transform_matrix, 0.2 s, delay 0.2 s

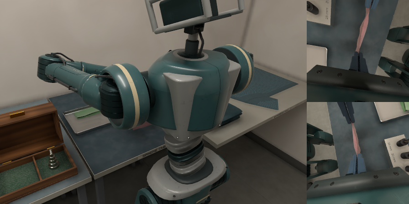R 323 -123 116, 0 53 -85, 100 0 0, 2. L 324 9 112, 0 -17 -98, -100 0 0, 2. Base. Camera -458 453 718, 71 -48 -51, -54 -84 5
right matrix: 0.000 1.000 -0.001 0.323 0.849 0.001 0.529 -0.123 0.529 0.000 -0.849 0.116; gripper: 0.002
left matrix: -0.004 -1.000 0.002 0.324 -0.985 0.003 -0.175 0.009 0.175 -0.003 -0.985 0.112; gripper: 0.002
base: 0.000 0.000 0.000

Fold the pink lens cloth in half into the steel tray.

right matrix: 0.000 1.000 0.001 0.331 0.848 -0.001 0.530 -0.062 0.530 0.001 -0.848 0.118
left matrix: -0.004 -1.000 0.000 0.333 -0.985 0.003 -0.172 0.069 0.172 -0.001 -0.985 0.114; gripper: 0.003
